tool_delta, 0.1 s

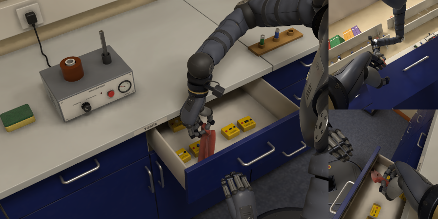R 66 918 860, 45 89 6, -78 43 -47, 0, tips 17 39 106, 19 55 107, 6 45 63, -10 43 56, -22 42 51. L 142 979 708, -17 34 92, 6 94 -34, 32, tips 15 -23 124, 21 -70 125, 4 -70 125, -12 -70 122, -27 -72 109. Camera 1093, -5 69 72, 100 7 0

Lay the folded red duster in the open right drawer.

R493488541496500499500t501505497i501496498m500499501r500500500l501499501 L500500500500500500499t500500500i500500500m500500500r500501500l500500500
